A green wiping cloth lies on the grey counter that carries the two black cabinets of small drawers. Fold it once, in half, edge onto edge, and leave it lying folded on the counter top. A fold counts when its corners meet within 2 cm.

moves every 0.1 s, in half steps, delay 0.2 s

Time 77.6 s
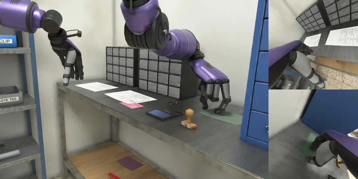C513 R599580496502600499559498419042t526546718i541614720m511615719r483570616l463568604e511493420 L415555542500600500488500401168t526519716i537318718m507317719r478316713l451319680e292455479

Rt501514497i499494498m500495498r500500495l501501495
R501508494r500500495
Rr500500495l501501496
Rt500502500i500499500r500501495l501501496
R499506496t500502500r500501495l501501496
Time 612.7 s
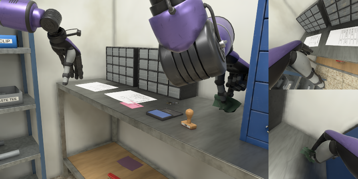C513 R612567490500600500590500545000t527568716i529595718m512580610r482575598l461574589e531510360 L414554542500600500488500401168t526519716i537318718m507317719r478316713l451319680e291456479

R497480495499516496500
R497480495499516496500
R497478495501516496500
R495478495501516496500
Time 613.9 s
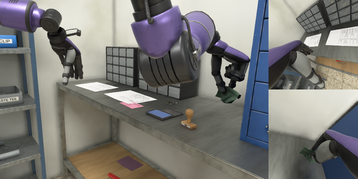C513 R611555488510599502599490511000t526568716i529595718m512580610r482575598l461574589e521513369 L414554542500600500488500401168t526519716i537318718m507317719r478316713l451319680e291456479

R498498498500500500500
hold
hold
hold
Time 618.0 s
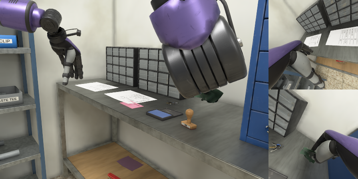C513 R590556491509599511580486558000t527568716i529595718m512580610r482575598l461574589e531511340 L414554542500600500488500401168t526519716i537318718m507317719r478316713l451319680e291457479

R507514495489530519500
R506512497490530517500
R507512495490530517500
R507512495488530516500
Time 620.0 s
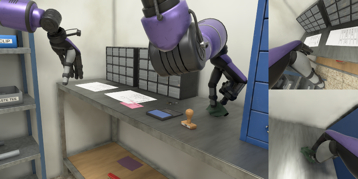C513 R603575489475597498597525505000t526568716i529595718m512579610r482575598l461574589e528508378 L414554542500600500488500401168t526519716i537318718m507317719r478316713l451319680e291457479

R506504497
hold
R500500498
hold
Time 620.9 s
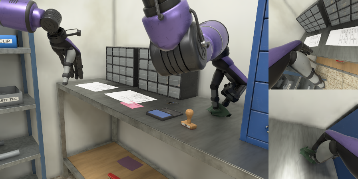C513 R605576490476597499597524505000t526568716i529595718m512579610r482575598l461574589e528508378 L414554542500600500488500401168t526519716i537318718m507317719r478316713l451319680e291456479

Rt500492502i499509502m500499507r500498508l501498506
Rt500493501i499508501m500500504
Rt500497500i499503500m500500504r500500504l500500503
Rm500500504r500500504l500500503
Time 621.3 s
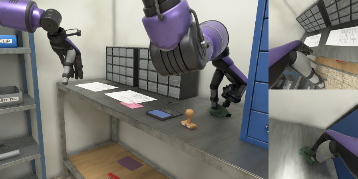C513 R605576490476597499597524505002t526561718i528602720m511577622r482572610l462570598e528508378 L414554542500600500488500401168t526519716i537318718m507317719r478316713l451319680e291456479

Rt500498500i499502500m500500504l501500503
Ri500502500m500500503r500499502l501500503
R501496496t500496500i500504500m500499503
R501494496l501499502
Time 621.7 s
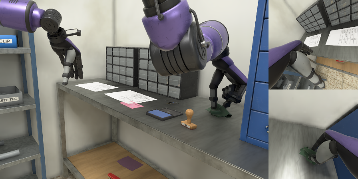C513 R605576490476597499597524505006t526559717i527605720m511577628r483572614l462569602e528508378 L414554542500600500488500401168t526519716i537318718m507317719r478316713l451319680e291456479

R500490498t500496500i499504500
R498486498i499503500
R498480498t500496500i499504500
R498476498
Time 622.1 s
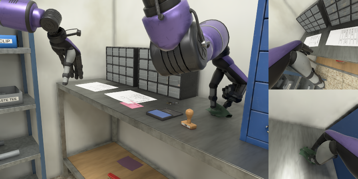C513 R605575489476597499597524505012t526554717i527609719m511576630r483571615l463568604e528508378 L414554542500600500488500401168t526519716i537318718m507317719r478316713l451319680e291456479

R500472498t500497500i499504500e516484531
R500470498
R499468496t501498500i500504500
R492468483499498494500
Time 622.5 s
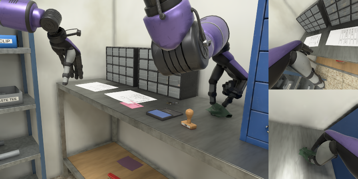C513 R605570489477597499597523505017t526551717i527612719m511576630r483570615l463568604e529507378 L414554542500600500488500401168t526519716i537318718m507317719r478316713l451319680e291457479

R486472468500498484500
R478482456501498480500
R476492452501498482500i499500500
R482498459500498486500
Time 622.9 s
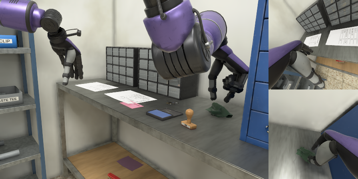C513 R604564485485599500599515506020t527549717i527615719m511576630r483570615l463568604e529509373 L414554542500600500488500401168t526519716i537318718m507317719r478316713l451319680e291457479

R485502466499500490500i500501500m499500500
R488502474497500494500i501500500
R491502481499500496500m499500500
R495500489498500498500m499500500
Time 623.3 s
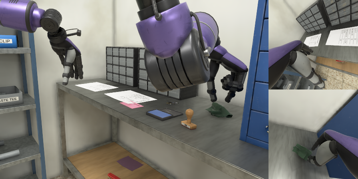C513 R601563477497600501600503506020t527549717i527615719m511576630r483570615l463568604e524513360 L414554542500600500488500401168t526519716i537318718m507317719r478316713l451319680e291456479

hold
R500500498
Rm499500500
R498498498t499502500i500498500
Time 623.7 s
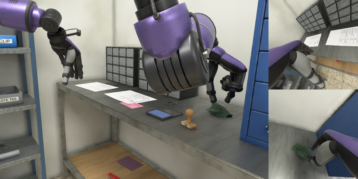C513 R600563476499600500600501507020t527549717i528614719m510576630r483570615l463568604e523514357 L414554542500600500488500401168t526519716i537318718m507317719r478316713l451319680e291457479

R494502503501500496500t500504499i501498499m499500499r500500499l500500499
R486508510499502490500t500502500i501499500m499500500r500500501l500500501
R479516517500504484500t500503499i501497499m499500499r500500499l500500499
R474518525501504480500t501508498i502493498m499499494r500500495l501501496
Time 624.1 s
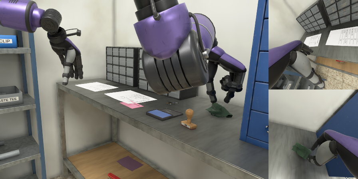C513 R600564476501600500600499506016t526552717i529612719m509577630r483570615l463568604e523514358 L414554542500600500488500401168t526519716i537318718m507317719r478316713l451319680e291457479

R472524524501504480500t501513497i502488497m499499494e479504537
R472528524501504478500i502491498m499500494r500500495l502501496e478502539
R477532521501504478500t499491503i499509503m499500505r500500504l500499504e476504539
R481534518501504480500i499511503m497500504r500500504l500499503
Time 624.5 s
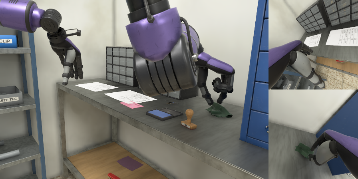C513 R595569482517599500599483502000t527564714i532601716m508576623r483570610l463569599e517516360 L414554542500600500488500401168t526519716i537318718m507317719r478316713l451319680e291457479

R486532512503504482500t499490502m497500504r500500504l500500503
R493526507502502486500m498500502r500500502l500500502
R495520503501500490500m498500502
R498514500501500494500i500502500m498500501
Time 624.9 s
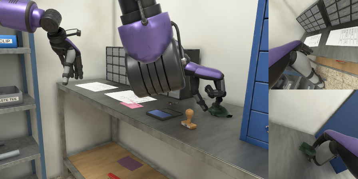C513 R593575486529596499596471499015t526552718i532610719m506576629r483570615l463569603e513518362 L414554542500600500488500401168t526519716i537318718m507317719r478316713l451319680e291457479

R498508498503500496500i501502500m497500500l501500500
Rm497500500
Ri500502501m497500500
Rt500499501i500502501
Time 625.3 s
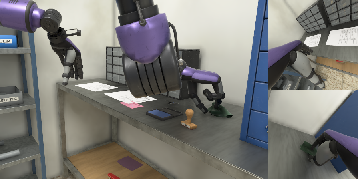C513 R593577486534594499594466499015t526552717i534611719m504576630r483570616l463568604e511518363 L414554542500600500488500401168t526519716i537318718m507317719r478316713l451319680e291457479

hold
R505500497i499501500m498500500
R510500497t500498500
R514502498500500502500
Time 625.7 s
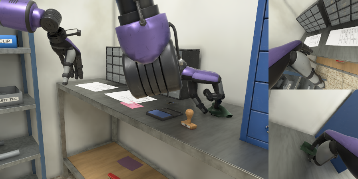C513 R593577486534594500594466499015t526552718i536612720m503576630r483570616l463568604e511518362 L414554542500600500488500401168t526519716i537318718m507317719r478316713l451319680e291457479

R514502498499500504500i497501500m500501500
R514502498501500510500i496501500m501500500
R514504498501500518500i495501500m502500500
R517504496501500524500i495500500m502500500
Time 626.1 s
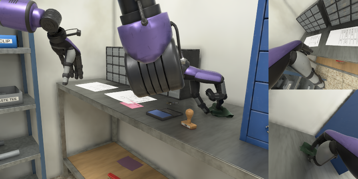C513 R596578486530595499595470499017t526551717i535612720m504576630r483570616l463568604e513517363 L414554542500600500488500401168t526519716i537318718m507317719r478316713l451319680e291457479

R515504496500500526500t501499501i496500500m502501501
R512504498501500524500i496499500m502501501
R510504497501500522500e522484544
R506504497501500518500i497498499m501501501
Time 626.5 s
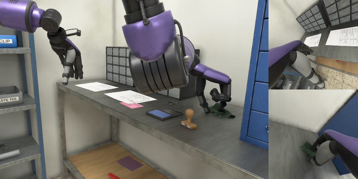C513 R598579486513599500599487499017t526551718i531614720m507575629r483570616l463568604e515516366 L414554542500600500488500401168t526519716i537318718m507317719r478316713l451319680e291457479

R505504497500500514500
R503502496501500508500t500499500i499498500
Ri499499500m500501501
Rt500501500i498498500
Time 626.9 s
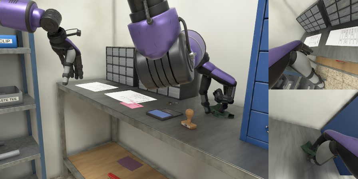C513 R599580486500600500600500499017t527551718i529614720m508575629r483570616l463568604e519514368 L414554542500600500488500401168t526519716i537318718m507317719r478316713l451319680e291457479

Rt500501499i497498499m501501501
Rt500502499i497497499m502501501
Rm501501501
R498498498t500502500i499498500m501501501
